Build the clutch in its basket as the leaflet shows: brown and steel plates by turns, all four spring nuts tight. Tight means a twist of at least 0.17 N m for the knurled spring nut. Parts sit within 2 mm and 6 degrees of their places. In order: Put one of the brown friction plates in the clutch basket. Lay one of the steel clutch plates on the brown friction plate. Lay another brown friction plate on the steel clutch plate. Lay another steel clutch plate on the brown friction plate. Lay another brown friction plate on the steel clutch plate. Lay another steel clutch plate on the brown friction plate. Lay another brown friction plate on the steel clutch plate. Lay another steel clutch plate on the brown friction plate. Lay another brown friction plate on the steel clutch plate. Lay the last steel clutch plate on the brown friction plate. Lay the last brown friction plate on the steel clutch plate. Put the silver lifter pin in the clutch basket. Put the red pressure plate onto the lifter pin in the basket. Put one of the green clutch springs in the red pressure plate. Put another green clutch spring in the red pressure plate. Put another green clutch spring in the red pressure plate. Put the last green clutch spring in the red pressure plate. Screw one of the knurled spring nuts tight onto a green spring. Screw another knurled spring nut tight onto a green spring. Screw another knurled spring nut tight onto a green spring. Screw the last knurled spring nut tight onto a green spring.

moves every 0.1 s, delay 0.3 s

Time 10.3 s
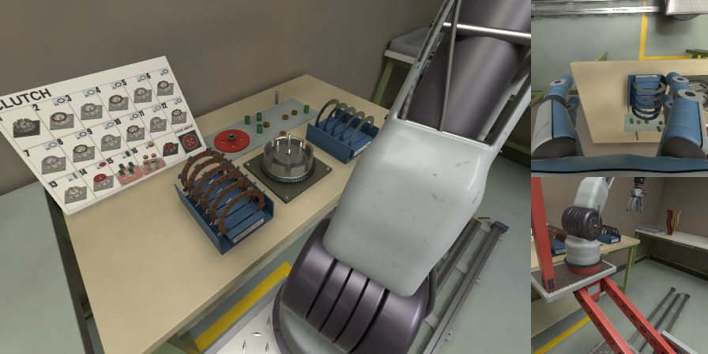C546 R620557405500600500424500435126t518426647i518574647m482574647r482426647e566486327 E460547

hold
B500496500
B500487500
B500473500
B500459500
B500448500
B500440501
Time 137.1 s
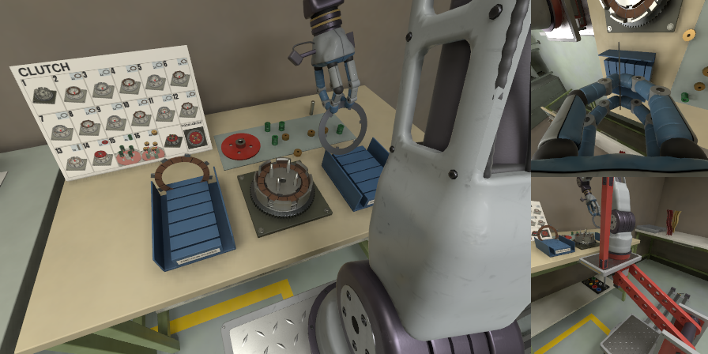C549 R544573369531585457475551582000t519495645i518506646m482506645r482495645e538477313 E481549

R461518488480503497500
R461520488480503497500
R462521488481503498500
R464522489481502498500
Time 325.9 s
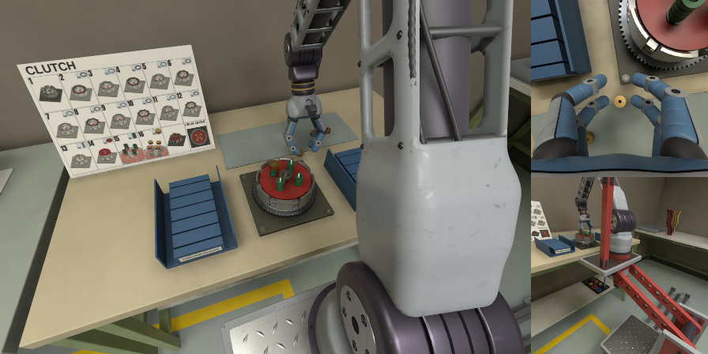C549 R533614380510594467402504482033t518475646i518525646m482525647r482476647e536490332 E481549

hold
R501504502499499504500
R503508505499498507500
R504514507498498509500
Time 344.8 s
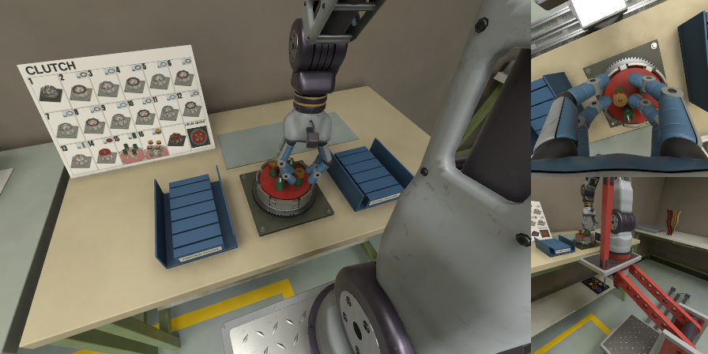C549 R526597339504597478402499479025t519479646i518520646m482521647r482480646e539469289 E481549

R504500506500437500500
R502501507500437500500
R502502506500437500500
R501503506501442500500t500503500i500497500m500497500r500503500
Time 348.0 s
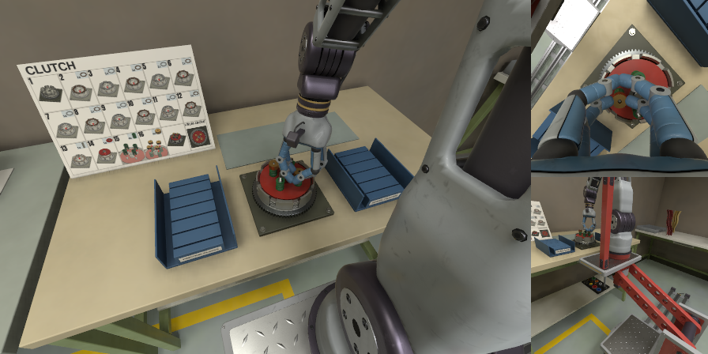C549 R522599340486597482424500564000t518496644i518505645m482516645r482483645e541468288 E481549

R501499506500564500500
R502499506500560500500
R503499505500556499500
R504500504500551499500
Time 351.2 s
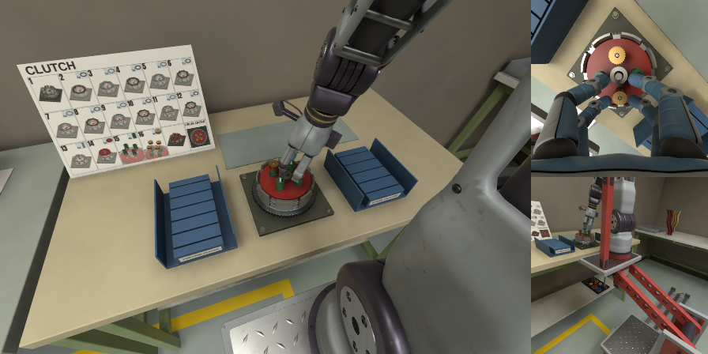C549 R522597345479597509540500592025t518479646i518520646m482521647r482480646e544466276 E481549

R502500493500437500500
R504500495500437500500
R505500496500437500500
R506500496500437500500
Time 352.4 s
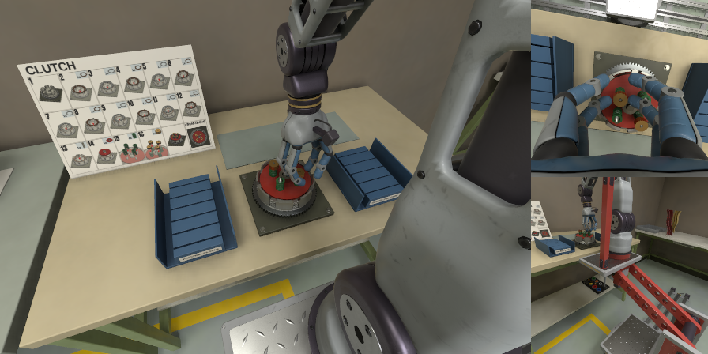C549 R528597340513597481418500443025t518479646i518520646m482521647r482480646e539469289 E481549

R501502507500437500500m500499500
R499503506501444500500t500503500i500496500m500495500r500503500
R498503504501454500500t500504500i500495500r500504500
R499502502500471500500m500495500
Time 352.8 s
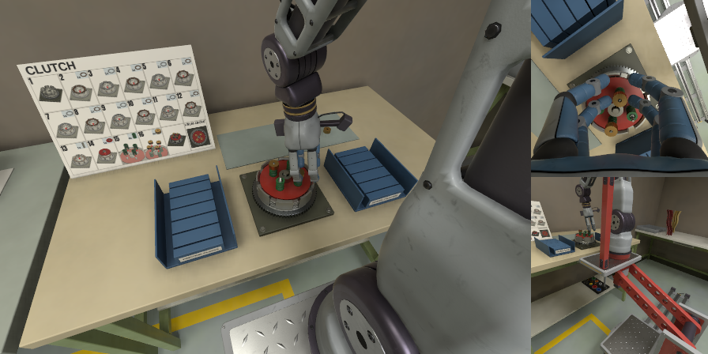C549 R529598343522597497492499400025t518479646i518520646m482521647r482480646e538468285 E481549

R500501501500487500500t500504500i500495500m500500499r500499500
Rt500504500i500495500m500500499
R500500500i500495500
Rt500504501i500495500
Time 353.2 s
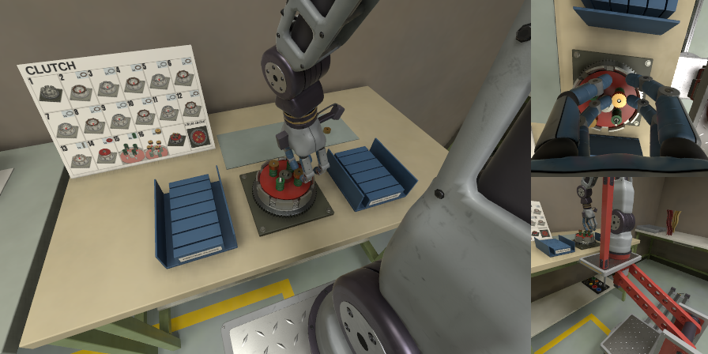C549 R529599345520597510546499411017t518483646i518516646m482517647r482480647e539467280 E481549

Rt500504500i500495500
Rt500504500i500495500
Rt500505500i500495500
Rt500505500i500496500
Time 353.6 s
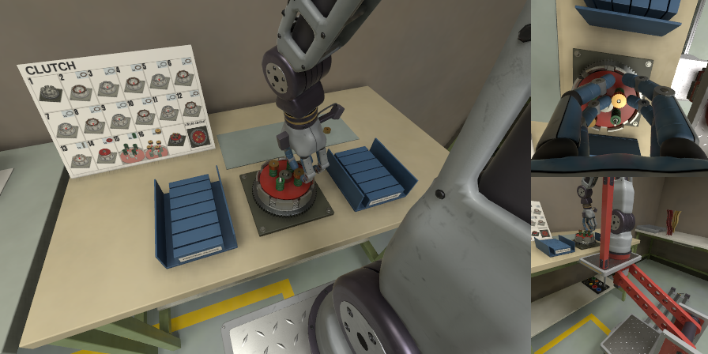C549 R529599345520597510547500412006t518488647i518510647m482518646r482479647e539467280 E481549

R500500499500508500500t500505500i500497500
R500500498500522500500t500503498i500494497m500495498r500506498
R500500496500538500500t500514492i500478487m500478491r500523491
R501500494500552500500t500525483i500463472m500462478r500538479
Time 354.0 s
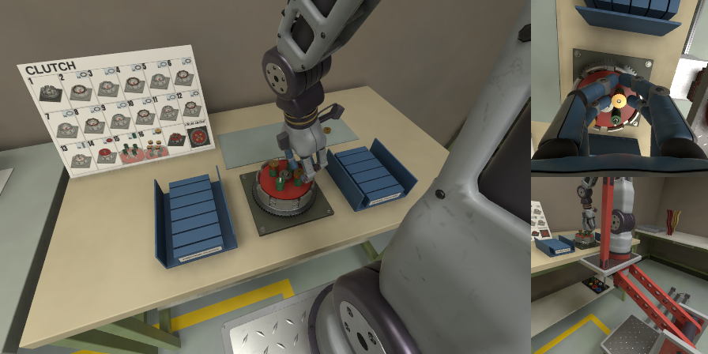C549 R529599345520597510546500411000t518493647i518506647m482518646r482479647e539467280 E481549

R500500493500560500500t500532476i500455461m500453467r500547468
R498500493500563500500m500454467r500546468
R497500494499563500500i500456462
R496499494499563500500
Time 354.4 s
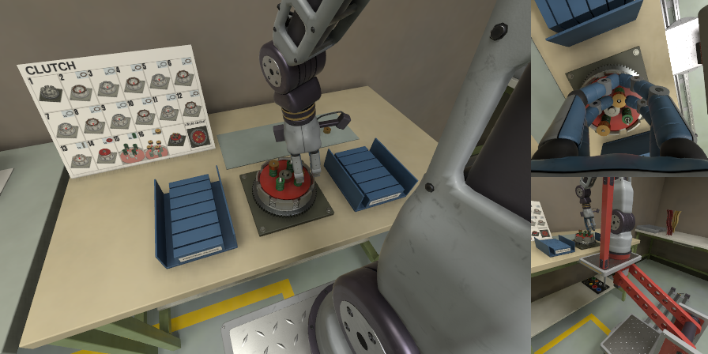C549 R529599342522598496480500402000t518495645i518504645m482515645r482482645e538468285 E481549

R495500495500563500500
R494500497500563500500
R494500499500563500500
R494500500500564500500
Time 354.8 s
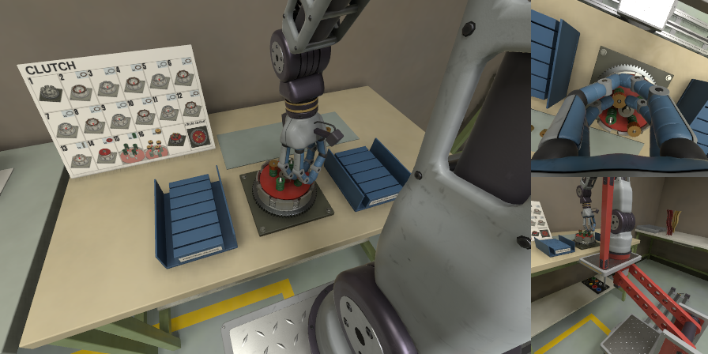C549 R527599340510597480412500453000t518496644i518504645m482515645r482483645e538469290 E481549

R494500502500564500500
R495500503500563500500
R496500504500563500500
R497499504500563500500
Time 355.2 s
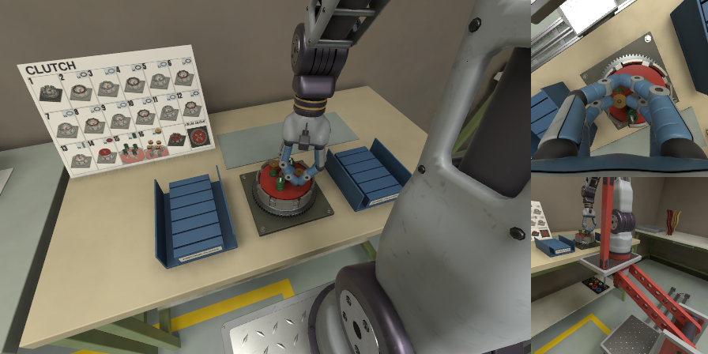C549 R523599340491597479408500538000t518496644i518504645m482516645r482483645e541469289 E481549

R499499505500564500500
R501500506500564500500
R502500506501561500500
R502500505501557500500
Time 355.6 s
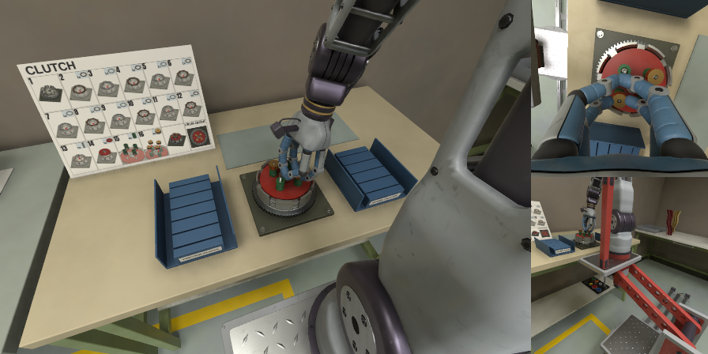C549 R521599342479597491460500592000t518496644i518504645m482516645r482483645e542468286 E481549

R503500504500553500500
R504500503500548500500
R504500502500544499500
R504500501500541499500
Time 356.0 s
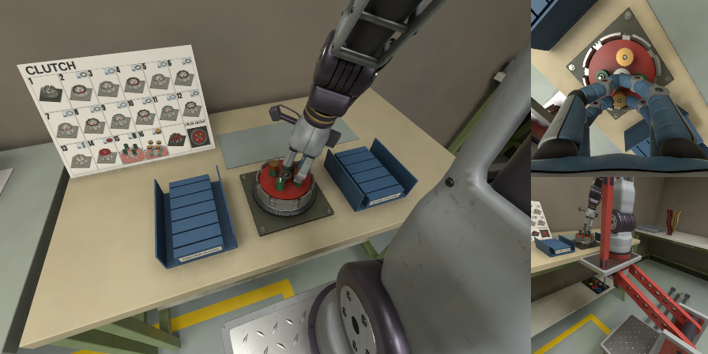C549 R522599345480597511548500587000t518496644i518504645m482516645r482483645e543466277 E481549

R504500501500539500500
R504499500500538500500
R504499500500537500500
R504499499500537499500
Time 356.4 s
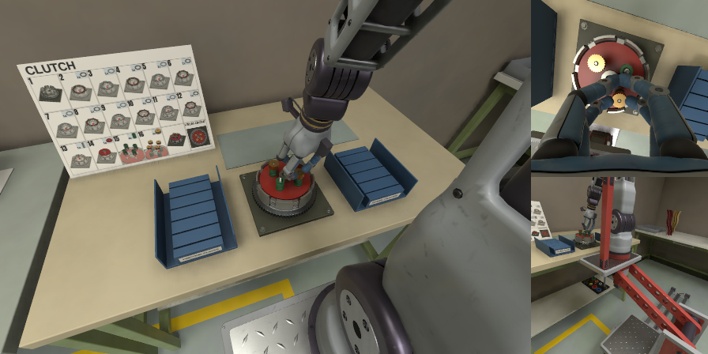C549 R523599347490597520589500546000t518496644i518504645m482516645r482483645e543466274 E481549

R505500499500538499500
R505500498500538499500
R505500498500538500500t500528480i500458465m500456470r500543471
R504500498500538500500t500515490i500474482m500469484r500531484
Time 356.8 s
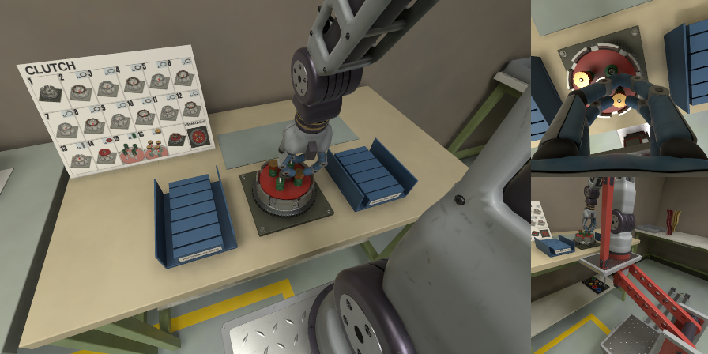C549 R525599347501597522600500495000t518496644i518504645m482516645r482483645e542466274 E481549

R503499498500527500500t500495499i500501497m500492497r500509497
R500498499500500499500t500484502i500516501m500505501r500497501
R497497501500475500500m500505501r500497501
R496497501500463500500m500505501r500497501
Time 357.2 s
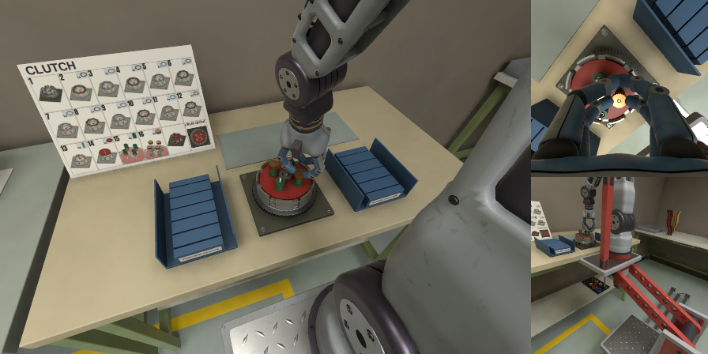C549 R527599347511597519586500449000t518493644i518504645m482516646r482482646e541466276 E481549

R495498501500460500500
R495499501500460500500m500501500r500499500
R495499500500461500500r500501500
R496499499500461500500r500501500
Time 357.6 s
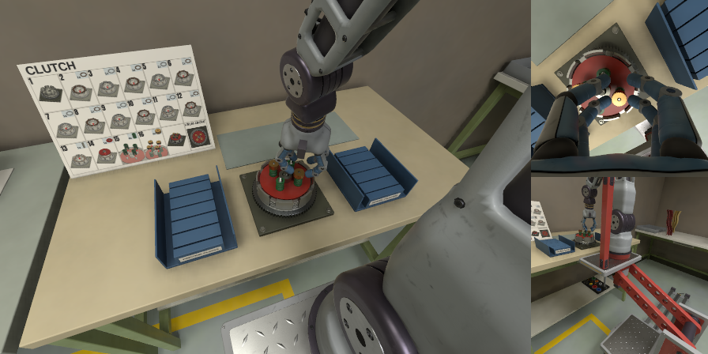C549 R526598347503597522599500489024t518480646i518519646m482521647r482479647e542466273 E481549

R496500499500461500500
R496500499500461500500
R496500498500460500500
R497500497500459500500
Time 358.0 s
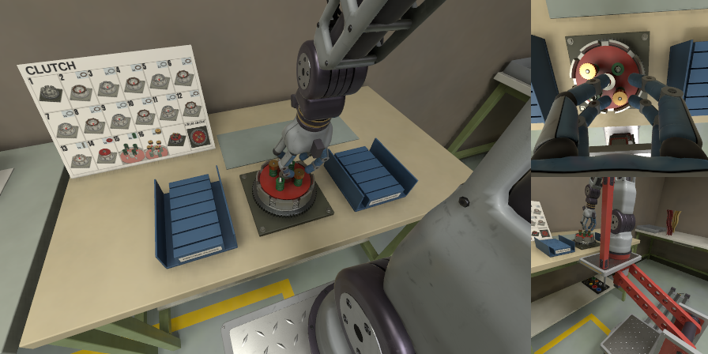C549 R523598347491598520591500542025t518479647i518520646m482521647r482479647e543466273 E481549

R498500496500455500500
R497500495500451501500
R498500495500447501500
R499501494500442500500
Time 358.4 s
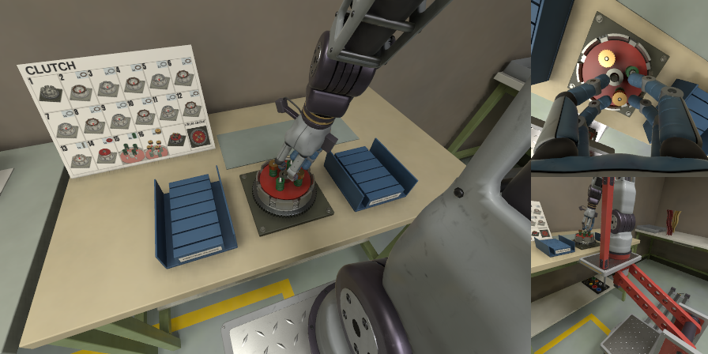C549 R522598345482598512554499584025t518479647i518520646m482521647r482479647e543466275 E481549

R501500493500438500500
R502500493500436500500
R504499493500437500500
R505500494500437500500
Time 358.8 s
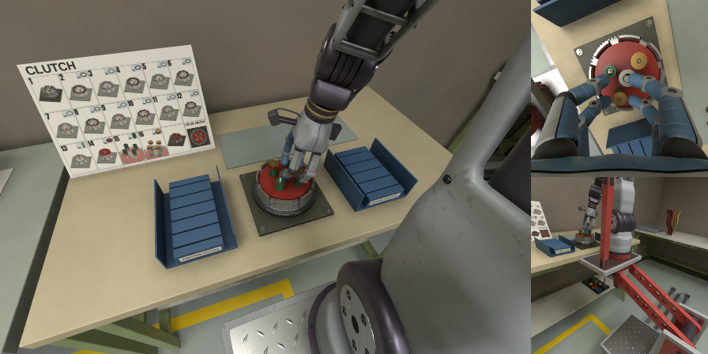C549 R521598342478597495478500598025t518479647i518520646m482521647r482479647e543467282 E481549

R506500496500437500500
R506500497500437500500
R507500498500437499500
R507500500500437499500
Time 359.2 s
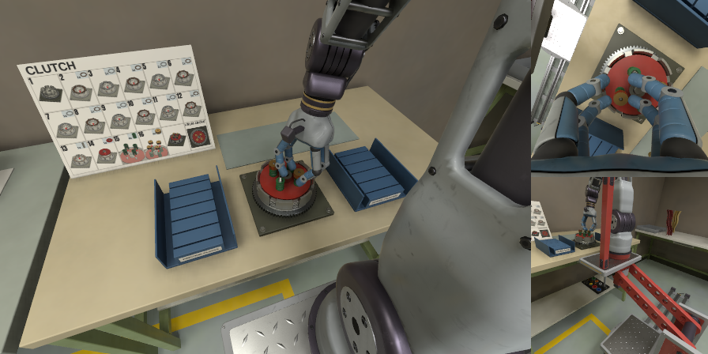C549 R523598340487597482416499555025t518479647i518520646m482521647r482479647e542468286 E481549

R506501502500437500500
R506500504500437500500
R506500505500437500500
R505500505500437500500
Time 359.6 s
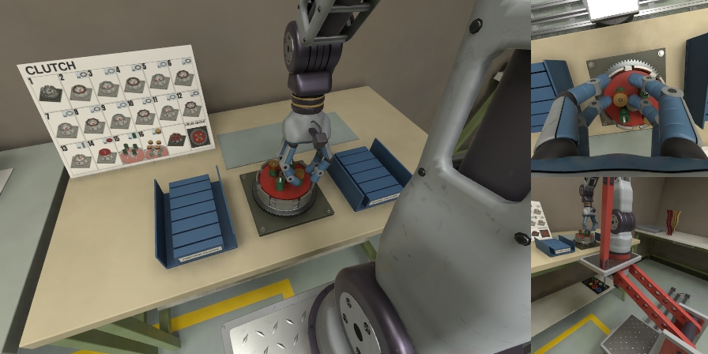C549 R527598340508597479408500460025t518479647i518520646m482521647r482479647e539469289 E481549

R504501506500437500500
R502502506500437500500
R500503507501441500500t500503500i500498500m500497500r500503500
R499503506501450500500t500505500i500496500m500495500r500506500
